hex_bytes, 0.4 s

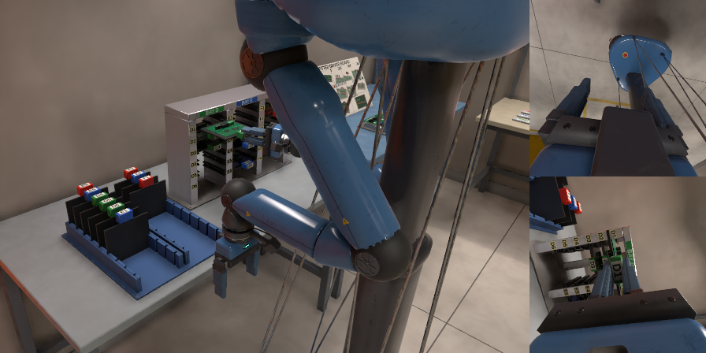R -34 503 1271, -94 -1 35, 1 -100 -1, 20. L -31 667 775, 0 100 0, 65 0 76, 94. Base. Camera 792, 2 45 89, 100 -5 0

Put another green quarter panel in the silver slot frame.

77F7F69657F67FF816FFF800800800800800800000800800800
